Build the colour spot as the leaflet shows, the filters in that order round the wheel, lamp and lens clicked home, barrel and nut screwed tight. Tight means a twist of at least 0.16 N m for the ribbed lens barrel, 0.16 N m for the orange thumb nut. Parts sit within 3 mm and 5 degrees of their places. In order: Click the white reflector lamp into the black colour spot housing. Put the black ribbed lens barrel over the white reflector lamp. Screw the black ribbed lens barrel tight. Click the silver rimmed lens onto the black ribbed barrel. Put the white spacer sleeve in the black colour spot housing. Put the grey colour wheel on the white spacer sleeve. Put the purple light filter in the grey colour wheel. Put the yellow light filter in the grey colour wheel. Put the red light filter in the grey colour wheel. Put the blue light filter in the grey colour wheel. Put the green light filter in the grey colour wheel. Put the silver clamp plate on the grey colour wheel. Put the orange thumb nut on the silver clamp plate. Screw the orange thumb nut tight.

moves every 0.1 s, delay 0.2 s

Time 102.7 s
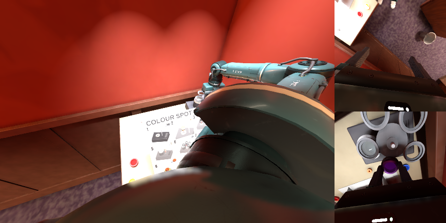C544 R566608385500600500599500516041e598534319 L399522260500600500436500423110e396494190 E450544

hold
hold
R500491500
R499476500
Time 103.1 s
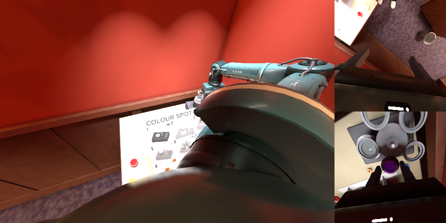C544 R566608385500600500599500516052e598534319 L399522260500600500436500423110e396494190 E450544

R496462497501499500506
R492454492501498500500
R486453486500497500500e506501491
R479457479500497500500
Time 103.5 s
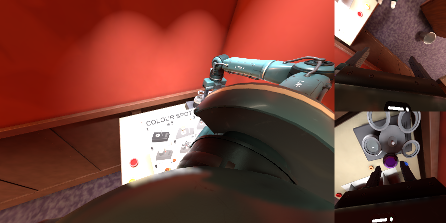C544 R566598384500600501599500517057e600533317 L399522260500600500436500423110e396494190 E450544

R473464473501497501500
R468473468500496501500
R464480464500496500500
R462485463500496500500e500504502
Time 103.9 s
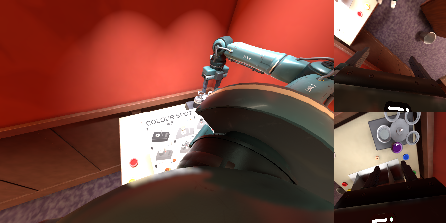C544 R557579375500600502598500522058e602533314 L399522260500600500436500423110e396494190 E450544

R462487462500496501500e497504505
R462488461500496501500e494503510
R462489461501495501500
R462488462501495501500
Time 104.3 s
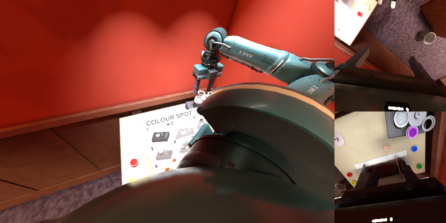C544 R542571359499600503596500528058e602533314 L399522260500600500436500423110e396494190 E450544

R462488462500495501500
R461488461500495501500
R461488461500495501500
R461488461500494501500
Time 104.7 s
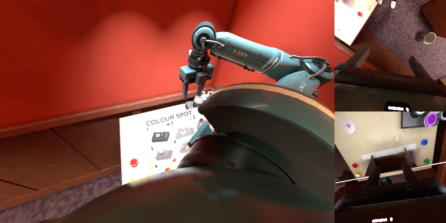C544 R526566342499600505594499535058e596533322 L399522260500600500436500423110e396494190 E450544

R461489461500494502500
R461489461500494501500
R461488461499495501500e437488533
R461487461500495501500e433483527
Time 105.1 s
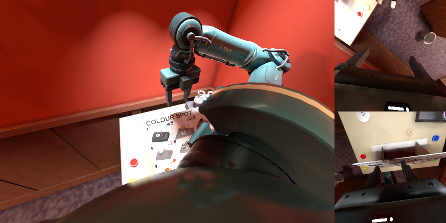C544 R509561325497600507590500543058e579532338 L399522260500600500436500423110e396494190 E450544

R462488461500494501500e430480518
R462490460500494501500e433473509
R462493460500495501500e433472500
R461497460500495501500e434478495
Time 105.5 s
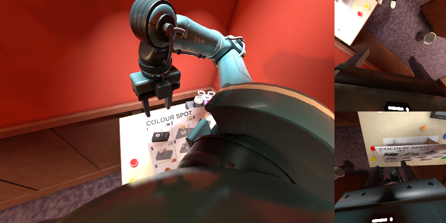C544 R493555308496600508587499550058e549525350 L399522260500600500436500423110e396494190 E450544

R462506461500494502500
R464517463500494502500
R470529468500495501500
R477540475500495501500
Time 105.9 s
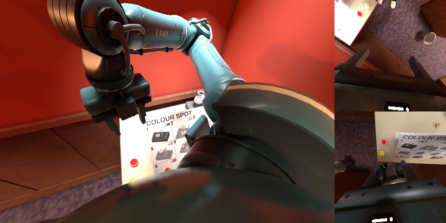C544 R477554291495599509582499557058e520515348 L399522260500600500436500423110e396494190 E450544

R484547483499495501500
R492552491499496502500
R497555496500496502500
R499555498500495501500
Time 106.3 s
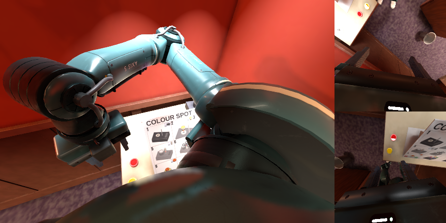C544 R466570280494599509578499563058e502521343 L399522260500600500436500423110e396494190 E450544

R500554499500496501500
R500554500501496501500
R500554501501497501500
R499554501500497501500
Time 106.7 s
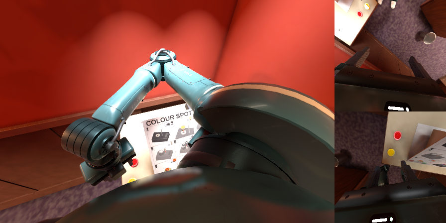C544 R465595279491599509574500567058e499536343 L399522260500600500436500423110e396494190 E450544

R499550501500497501500
R498541502
R499528502500499500500
R500512501
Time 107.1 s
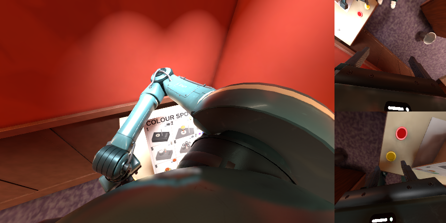C544 R464618280490599510571500571058e500550341 L399522260500600500436500423110e396494190 E450544

R500502500
hold
hold
Re495491500
R500500499e487478499
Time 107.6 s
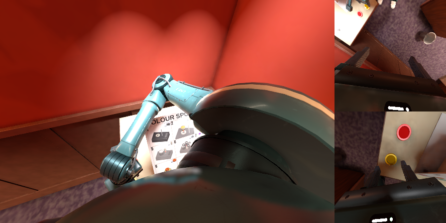C544 R464626280490599510570500571058e501554341 L399522260500600500436500423110e396494190 E450544

Re482469497
Re481467494
Re480465491
Re481466490
